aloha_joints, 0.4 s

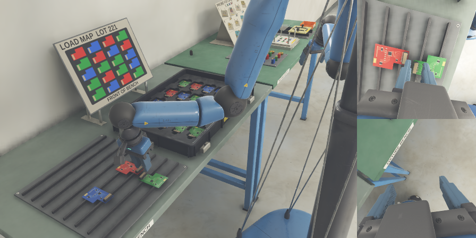R joints 51 -11 121 10 -86 -23, 341 -473 115, 39 -20 -90, -45 -89 0, 94. L joints 66 11 88 11 -110 -133, 271 552 57, 10 -25 -96, -94 -35 0, 25. Torso joints 799. Base. Camera -486 962 729, 69 -51 -51, -62 -79 -4
[1.161, 0.197, 1.531, 0.200, -1.919, -2.318, 0.26, 0.888, -0.200, 2.110, 0.179, -1.494, -0.396, 1.00, 0.799, 0.000, 0.000, 0.000]

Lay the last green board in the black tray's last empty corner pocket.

[1.166, 0.207, 1.496, 0.187, -1.894, -2.349, 0.26, 0.888, -0.201, 2.110, 0.179, -1.493, -0.395, 1.00, 0.799, 0.000, 0.000, 0.000]
